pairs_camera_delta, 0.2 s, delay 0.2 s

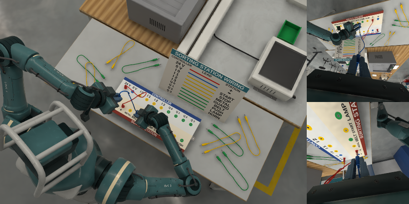R -81 60 1386, -52 -11 85, -57 79 -24, 12. L -137 -17 1054, 40 -3 91, -58 -78 23, 10. Base. Camera 1511, 1 -28 -96

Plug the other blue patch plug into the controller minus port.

R: position x=+4 y=-3 z=+3 rotation rx=+0.2 ry=-0.2 rz=-0.2 grip=-12 | L: position x=-1 y=+0 z=+5 grip=-10 | base forward=+0 left=+0 turn_left=+0.0
